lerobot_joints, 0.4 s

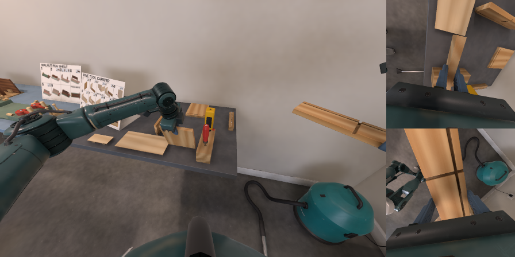R joints 139 82 -112 106 -76 113 -14, 354 -431 350, 0 0 -100, 64 -77 0, 75. L joints 80 27 -80 86 67 -81 -43, 576 93 177, 34 -7 -94, 92 -19 34, 15. Torso joints 439. Base. Head 2 39. Camera 115 3 558, 78 3 -63, 4 -100 0
{"right_j1.pos": 138.9, "right_j2.pos": 81.5, "right_j3.pos": -112.5, "right_j4.pos": 105.7, "right_j5.pos": -75.8, "right_j6.pos": 112.8, "right_j7.pos": -13.8, "right_grip.pos": 68, "left_j1.pos": 80.4, "left_j2.pos": 26.9, "left_j3.pos": -79.9, "left_j4.pos": 86.4, "left_j5.pos": 66.5, "left_j6.pos": -81.2, "left_j7.pos": -42.7, "left_grip.pos": 13, "t1.pos": 438.6, "forward.pos": 0.0, "left.pos": 0.0, "turn_left.pos": 0.0, "pan.pos": 2.0, "tilt.pos": 38.8}

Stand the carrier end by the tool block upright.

{"right_j1.pos": 138.9, "right_j2.pos": 81.6, "right_j3.pos": -112.4, "right_j4.pos": 105.7, "right_j5.pos": -75.7, "right_j6.pos": 112.8, "right_j7.pos": -13.8, "right_grip.pos": 59, "left_j1.pos": 83.6, "left_j2.pos": 16.1, "left_j3.pos": -78.8, "left_j4.pos": 64.0, "left_j5.pos": 76.0, "left_j6.pos": -89.3, "left_j7.pos": -54.8, "left_grip.pos": 0, "t1.pos": 438.7, "forward.pos": 0.2, "left.pos": 0.1, "turn_left.pos": 0.0, "pan.pos": 2.0, "tilt.pos": 38.8}
